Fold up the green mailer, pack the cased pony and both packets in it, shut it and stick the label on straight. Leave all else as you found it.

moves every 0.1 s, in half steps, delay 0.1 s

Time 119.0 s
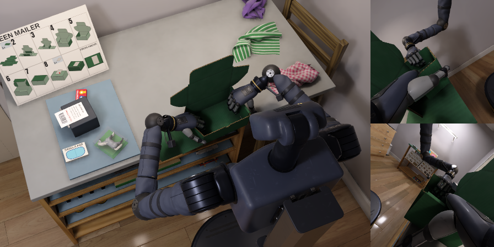C559 R554874484471594484418467453053t561468604i520537611m506536607r491536607l481538595e640850452 L512877460528596507413528459000t588433585i522418625m509424621r487419622l467418610e470853375

R512546507495506506500t505506502l498503501
Rt505507503l498504501
Rt504503499i500500499l498504500
R513536506t503497496l500500499
Rt507494490r500498499l501498499
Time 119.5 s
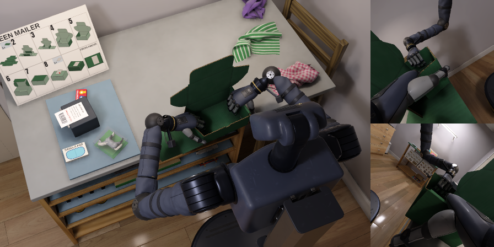C559 R554876484470594485418467453043t570478606i520537611m506536607r490536607l478542596e640851451 L512877460528596506413528459000t588433585i522418625m509424621r487419622l467418610e470853375

Rt509496491r501497497 Lt503503499i499502500r500501500
Rt509499492 Lt522517484i499503500
Rt509501493 Lt522519482i499505501
Lt520520480i498508501r500503499
Lt515527478i498510501r500504499
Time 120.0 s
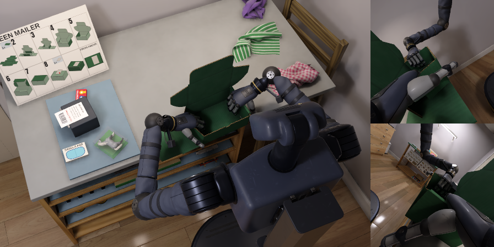C559 R554876484470594485418466453048t583473592i520537610m506535606r491535607l479540596e640851451 L512877460528596506413528459013t608448571i522417625m509423621r487418622l467418610e470853375

Lt512532478i497512500r500504499
Lt508533479i498514499r500501500
Lt502526484r500499501
Lt500516489r500496502
Li498513498r500494502
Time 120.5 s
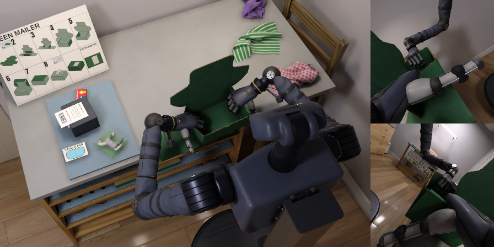C559 R554876484470594485418466454048t585473591i520537610m506535606r491535607l479540596e640851451 L512877460529596506413528459055t622491541i521418626m509424621r488422621l467418610e470853375

Lt500502496i498512498r500493502
Lt501500497r500491501
Lt501499497i499513498r500490501
hold
R513536506 L499526502490498512500t499501502i501503500r500506499
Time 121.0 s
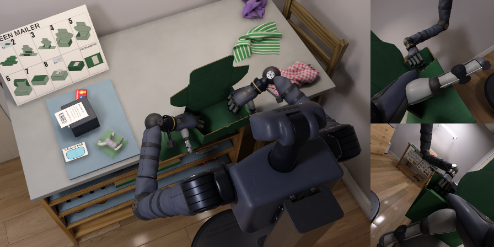C559 R554876484470594485418466453048t585473591i520537610m506535607r491535607l479540596e640851451 L512877460528596506414528458058t623494535i521418625m509425620r488412622l467418610e470853375

R512536505 L501516506488496518500i501504501
R510536503 L502506510485492521500i501506501
R507536504 L505496512484492523500t500500499i499508501
L505488512487492523500t501499498i497509500
R502504507500500500500 L498506506502502494500t501499498i496508499
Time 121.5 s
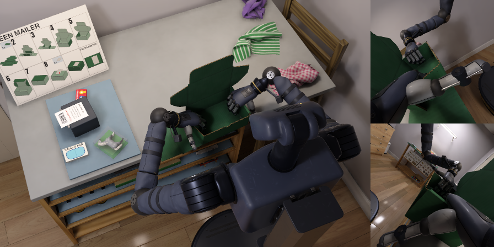C559 R553876484469594485418466454047t585473591i520537610m506535606r491535606l479540596e640851451 L512875461515599499413513452056t622495536i522421626m509426621r488419621l467418610e468852378

Lt501500500i496503499
Lt499503500i499495500
Rt511504491r501498497 L498506499i500489499
Rm500496496r502497496 Lt499505498
R502506501497500500500t510503490m501495494r502497496 Li501488500
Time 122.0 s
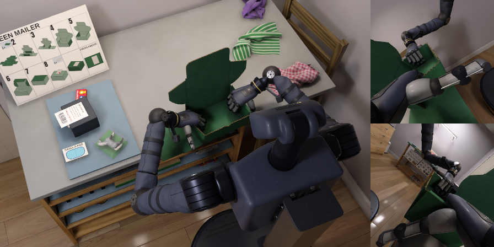C559 R554875485469594486418466454043t592477587i520537610m506533606r491533604l479540595e640851451 L512876461520598501413518454058t622497535i521423625m509424621r488419621l467418610e468852378

R504514498496502499500t510502487m501495493r502497496 L502496501498498506500t500501498i500494500
R506530492492504501500t510503485 L503480505493492518500t500502497i500500501
R502500501500498500500t510504485r501498498 L499502502501502496500i499504500
R502498501503496497500 L498514499505506488500t500502498
R497502503 Lt500501499
